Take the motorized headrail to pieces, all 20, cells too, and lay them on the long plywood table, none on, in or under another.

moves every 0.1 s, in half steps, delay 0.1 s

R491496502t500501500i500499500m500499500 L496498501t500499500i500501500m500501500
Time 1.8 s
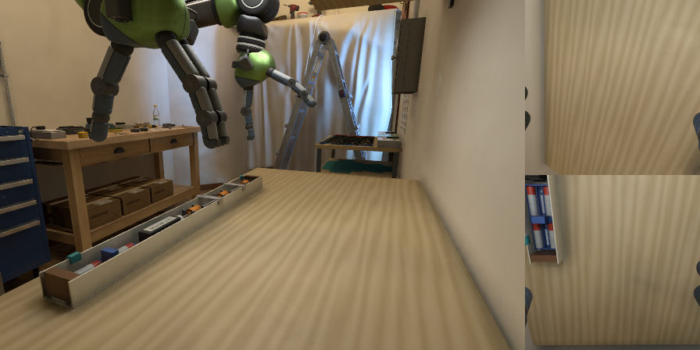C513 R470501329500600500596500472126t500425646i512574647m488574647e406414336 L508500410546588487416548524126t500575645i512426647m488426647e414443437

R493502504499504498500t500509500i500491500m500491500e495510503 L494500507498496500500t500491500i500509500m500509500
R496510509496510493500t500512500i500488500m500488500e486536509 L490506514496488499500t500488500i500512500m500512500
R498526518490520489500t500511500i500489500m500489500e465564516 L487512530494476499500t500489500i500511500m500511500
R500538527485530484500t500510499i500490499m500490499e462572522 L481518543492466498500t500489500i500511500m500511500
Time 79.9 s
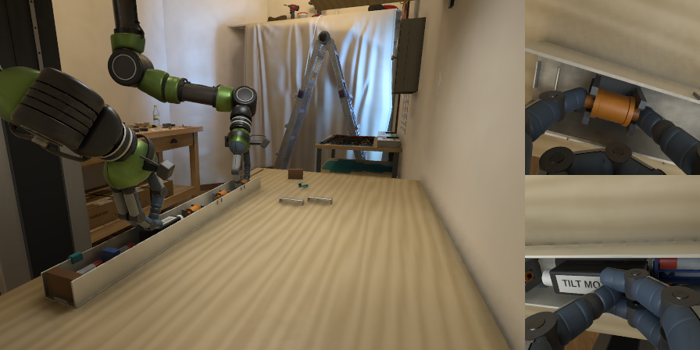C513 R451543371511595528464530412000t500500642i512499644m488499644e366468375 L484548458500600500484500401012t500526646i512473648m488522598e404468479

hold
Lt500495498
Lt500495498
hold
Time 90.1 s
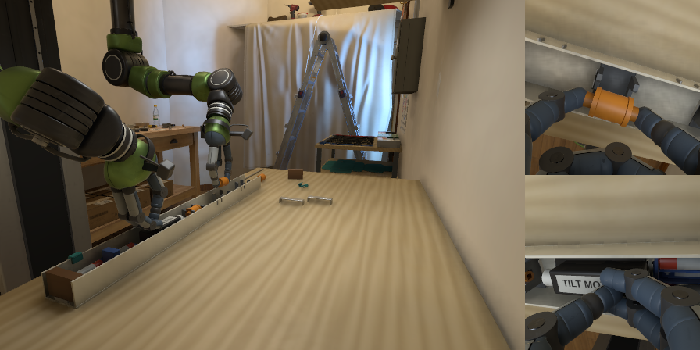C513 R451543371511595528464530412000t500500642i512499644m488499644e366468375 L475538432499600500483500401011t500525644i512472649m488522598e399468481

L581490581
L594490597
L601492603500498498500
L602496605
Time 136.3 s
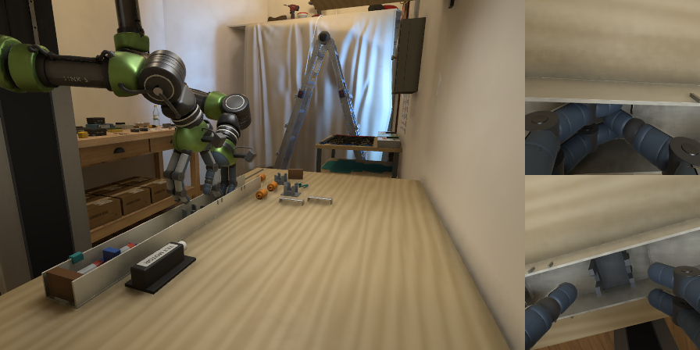C513 R464538400498600498448497415056t500463646i512536647m488536646e371467377 L474552428496599489463489408000t500502642i512499644m488501644e407468478

R500534500
R500550500
R500554500500498498500
R500550500
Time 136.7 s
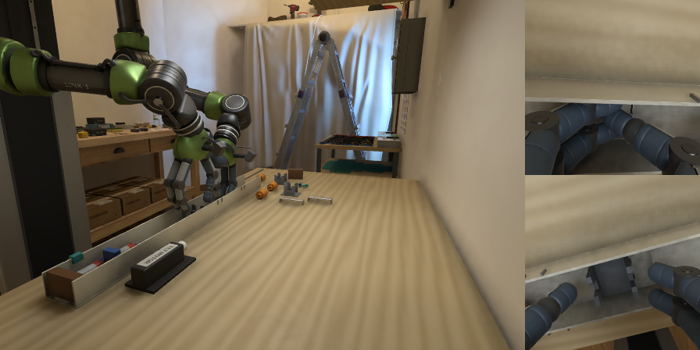C513 R464546399498600498448497414056t500463646i512536647m488536646e373467377 L474552428496599489463489408000t500502642i512499644m488501644e407468478

R500540500
R500526500
hold
hold
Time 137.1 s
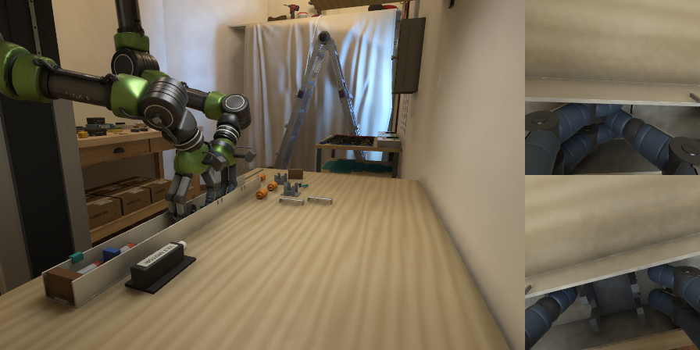C513 R464550399499600498449497414056t500463646i512536647m488536646e374467378 L474552428496599489463489408000t500502642i512499644m488501644e407468478

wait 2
Rt500505500i500495500m500495500
hold
Rt500505500i500495500
Rt500505500i500495500m500496500
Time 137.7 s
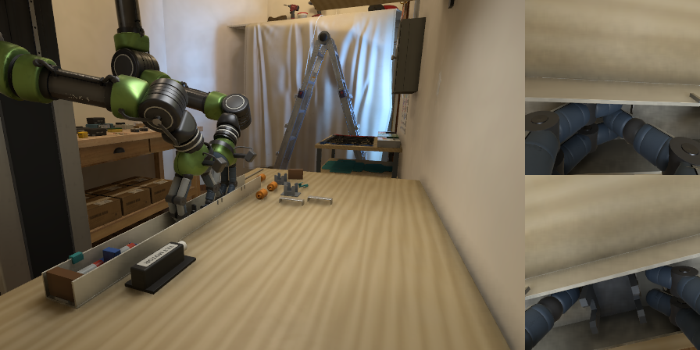C513 R464550399499600498449498414049t500467646i512532647m488532646e374467378 L474552428496599489463489408000t500502642i512499644m488501644e407468478

Rt500505500i500495500m500496500
Rt500505500i500495500m500496500
Rt500505500i500495500m500496500
Rt500500499i500495500m500496500
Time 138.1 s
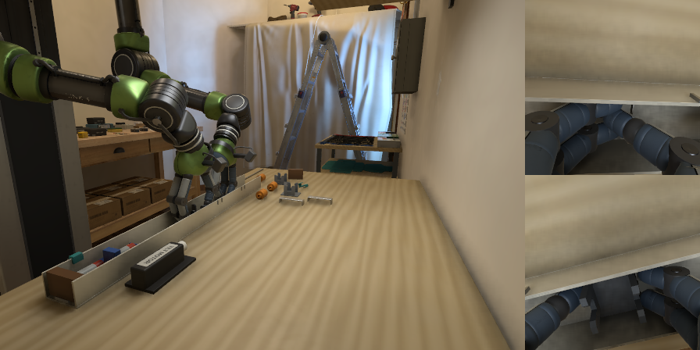C513 R464550399499600498449498414039t500471646i512526647m488529646e374467378 L474552428496599489463489408000t500502642i512499644m488501644e407468478

R500498502i500495500m500501500
R500494502t500499500i500498500
R500490502t500512497i500494498m500493498
R501488502t500522494i500486495m500484496
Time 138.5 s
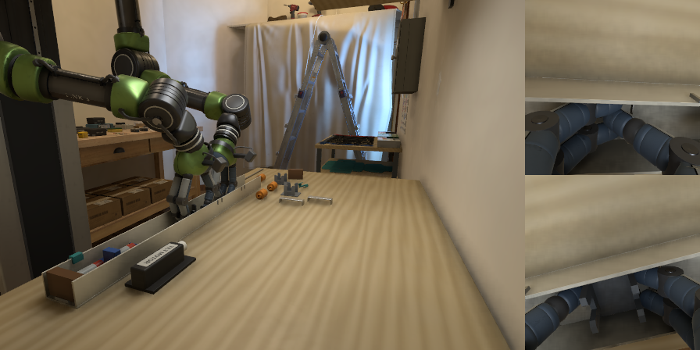C513 R464550399499600498449498414040t500470645i512524647m488529646e374467378 L474552428496599489463489408000t500501642i512499644m488501644e407468478

R500480500t500528489i500479492m500478494
R500464500
R500450500i500478492
R500448500
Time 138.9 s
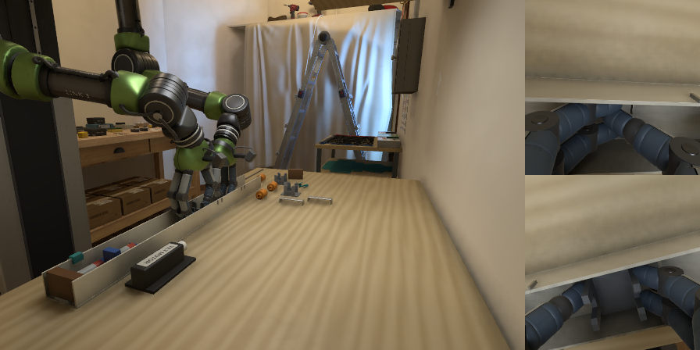C513 R464546399499600498449498414034t500474644i512524647m488528646e372467377 L474552428496599489463489408000t500502642i512499644m488501644e407468478

R500456500m500478493
R500472500
hold
R500496502
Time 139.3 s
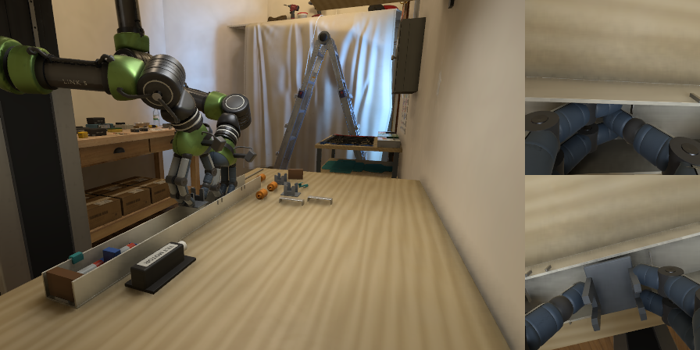C513 R464539399499600498449498414034t500474644i512524646m488528646e371467377 L474552428496599489463489408000t500501642i512499644m488501644e407468478

hold
hold
R509498480
R518496453
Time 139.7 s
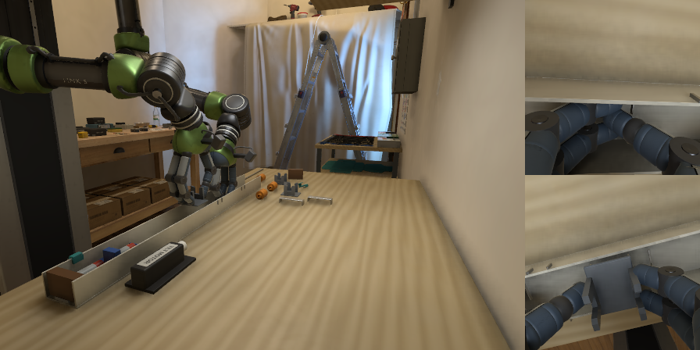C513 R465539398499600498449498414034t500474644i512524647m488528646e371467377 L474552428497599489463489408000t500502642i512499644m488501644e407468478

R532492417
R541490391
R550490372500502502500
R551490364
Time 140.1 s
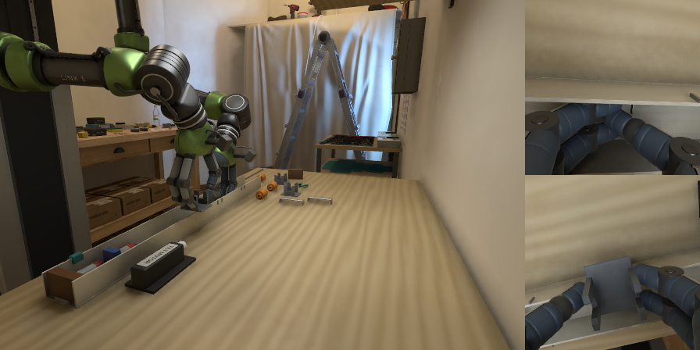C513 R470538383499600498449498414034t500474644i512524646m488527646e377467375 L474552428497599489463489408000t500501642i512499644m488501644e407468478

R552494362
R551498364
R546512377
R537528398
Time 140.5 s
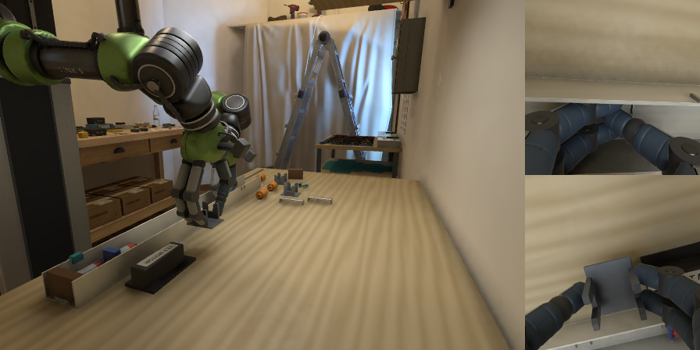C513 R480538359498600499448498415034t500475644i512524647m488527646e389464369 L474552428496599489463489408000t500501642i512499644m488501644e407468478

R524550434
R512566466
R502562490
R500548500
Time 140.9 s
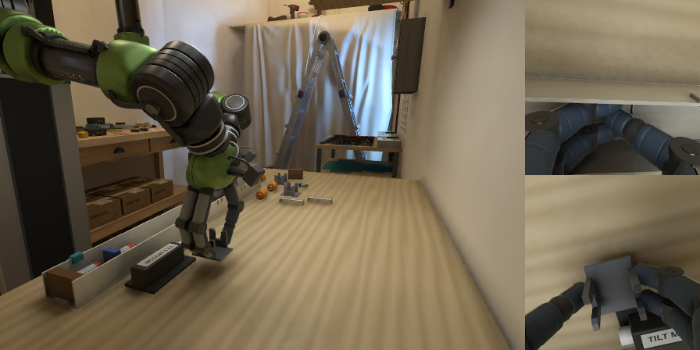C513 R482547353498600498448497414034t500475644i512524647m488527646e398461365 L474552428496599490463489408000t500501642i512499644m488501644e407468478

R498528501498500500500
R500514502
hold
hold
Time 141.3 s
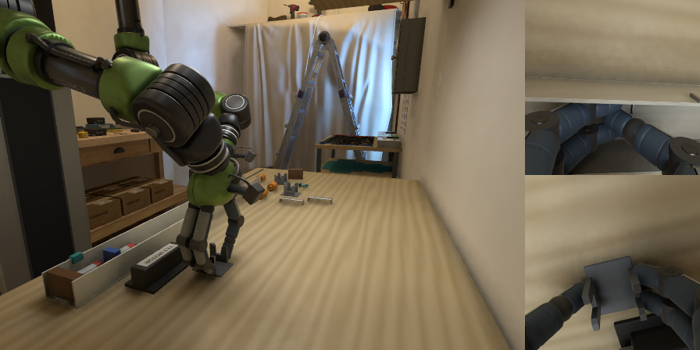C513 R482551353498600497448497415034t500474644i512524646m488527646e399460364 L474552428497599489463489408000t500501642i512499644m488501644e407468478

hold
R500502502t500519494i500483495m500483496
R500504502t500506499i500494499m500494499
Rt500499500i500501500m500501500
R500502502t500498500i500502500m500502500
R500492502t500497500i500503500m500503500
R500478502t500496500i500504500m500504500
R500456502t500490500i500511500m500509500
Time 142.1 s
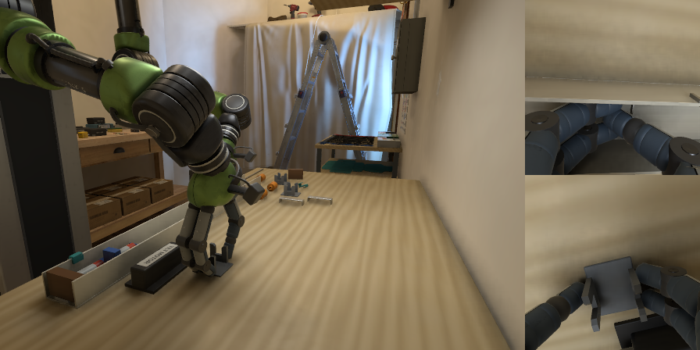C513 R482550353498600497448497415041t500471645i512527647m488530646e398460365 L474552428496599489463489408000t500501642i512499644m488501644e407468478

R500438502m500506500
R500438500t500494501
R500448500t500497501
R500468500
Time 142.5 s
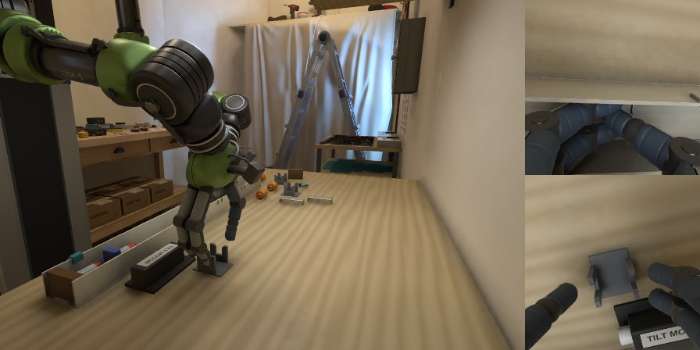C513 R482540353498600497448497415058t500462645i512537647m488537646e395462366 L474552428497599489463489408000t500501642i512499644m488501644e407468478

Rm500501500
R500494502
hold
hold
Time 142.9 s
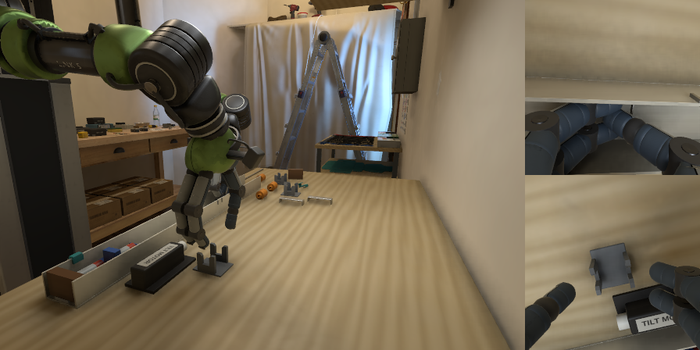C513 R482538353498600497448497415059t500461646i512537647m488537646e394462366 L474552428496599489463489408000t500501642i512499644m488501644e407468478

hold
R481498493500498500500t500509500i500491500m500492500 L497504505
R461498484500496498500t500512500i500488500m500488500 L497490505
R427496470500492498500t500512500i500488500m500488500 L497464505
R401494459500490498500 L494438499
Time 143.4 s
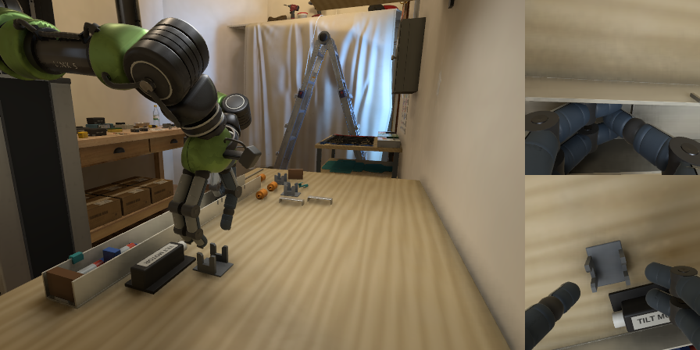C513 R479538351498600498449497414043t500470646i512529647m488530646e390464367 L474551428496599490463489408000t500501642i512498644m488500644e406468478

R380492452502486499500t500508498i500494499m500495499 L487420478
R373492449502486499500t500504500i500496500m500498500 L474424453502500499500
R371492448502486500500t500506498i500495498m500496499 L464446419505500497500
R373494447502486500500t500514495i500488496m500489497 L456472395507500498500
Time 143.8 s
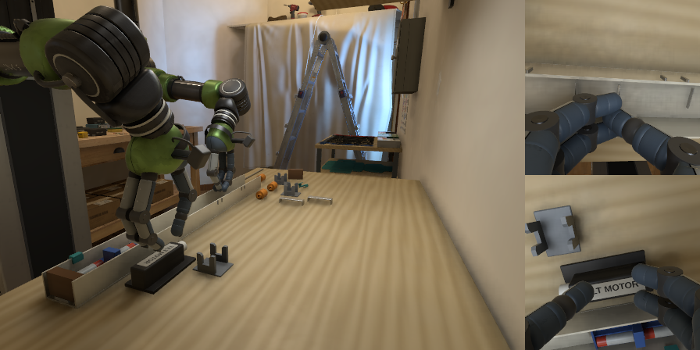C513 R457537342500600499456499410028t500478645i512522646m488523646e376467369 L471539422497600491463491407000t500501642i512498644m488500644e403468480

R378500450502486500500t500502500i500498500m500499500 L452490377507500498500
R390508453502486500500t500507498i500494499m500495499 L449496372507500498500
R419528468t500492503i500505502m500503502 L447498370507500498500
R453546480 L447500372507500498500
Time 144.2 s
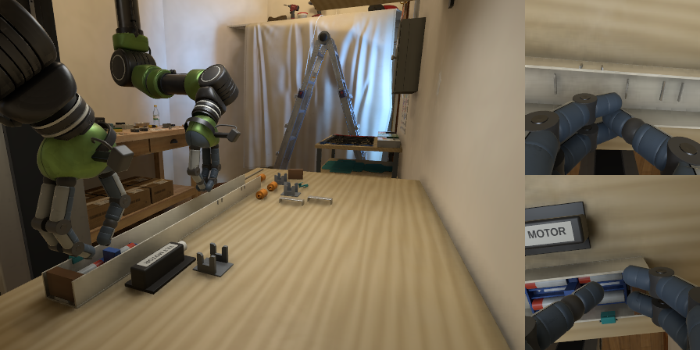C513 R441537335501600500463500407015t500485643i512516645m488518645e368468373 L465537405499600496463496407000t500501642i512498644m488500644e407468477

R479552493 L448504376505498497500
R492544498 L453514390504498499500
R498528500 L467536422
L481558458500500500500
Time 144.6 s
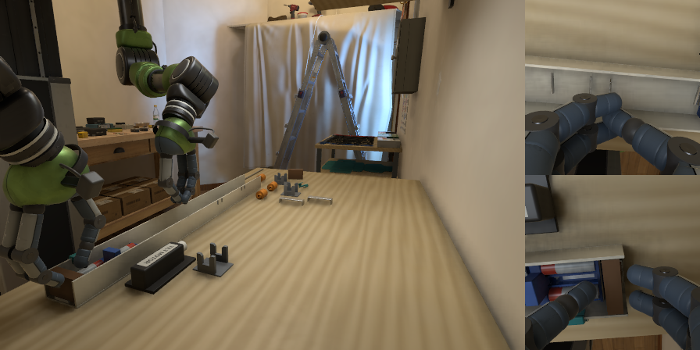C513 R437545333500600500464500407025t500478645i512520646m488520646e368468372 L456540383500600500464500407000t500501642i512498644m488500644e413467468

L491568486
L497566497
L498554501
L500540502
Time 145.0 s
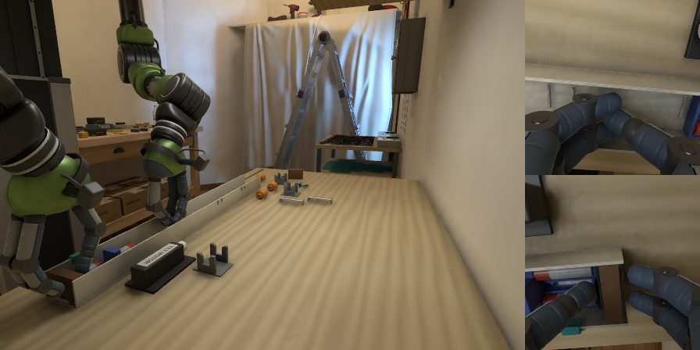C513 R437546333500600500464500407025t500478645i512520646m488520646e368468372 L455549381500600500464500407000t500501642i512498644m488500644e415466465

L500524502
hold
hold
hold
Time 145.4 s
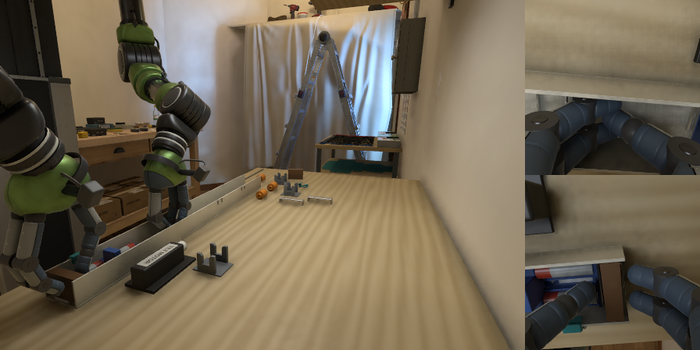C513 R437546333500600500464500407025t500478645i512520646m488520646e368467372 L455552381500600499464499407000t500501642i512498644m488501644e416466464

hold
hold
Rt500504500i500496500m500496500
hold
Rt500504500m500495500
